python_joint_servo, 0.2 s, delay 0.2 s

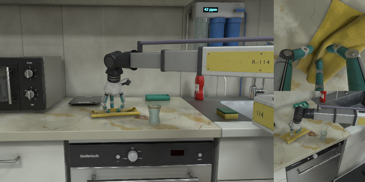R joints 37 120 124 -14 -76 -135, 613 -503 926, 6 -31 -95, -17 93 -32, 37, tips 0 -25 147, 24 14 146, -24 14 146. Torso joints 685. Camera 560 598 1192, -6 -99 -16, -100 6 0
arm.servo_j([0.638, 0.120, 0.124, -0.238, -1.329, -2.361])
arm.gripper.move(0.037)
arm.move_thumb(0.000, -0.025, 0.147)
arm.move_index(0.024, 0.014, 0.146)
arm.move_middle(-0.024, 0.014, 0.146)
torso.move(0.685)

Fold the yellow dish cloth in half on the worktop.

arm.servo_j([0.638, 0.120, 0.124, -0.248, -1.316, -2.358])
arm.gripper.move(0.055)
arm.move_thumb(0.000, -0.033, 0.147)
arm.move_index(0.031, 0.018, 0.147)
arm.move_middle(-0.035, 0.019, 0.146)
